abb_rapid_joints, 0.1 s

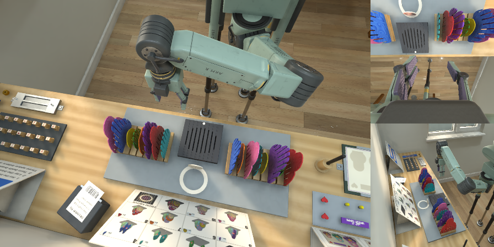R joints -28 115 60 100 57 112 95, 577 -199 1072, -1 0 -100, 0 -100 0, 71. Torso joints 580. Camera 870 -55 1650, -36 -14 -92, -22 97 -6
MoveAbsJ [-28.1,115.0,60.0,100.2,57.3,112.1,94.6], vmax, fine, tool0;
g_MoveTo 70.7;
Set_torso [580.0];

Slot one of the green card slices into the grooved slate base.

MoveAbsJ [-24.0,115.5,62.9,96.3,59.5,111.1,95.2], vmax, fine, tool0;
g_MoveTo 30.7;
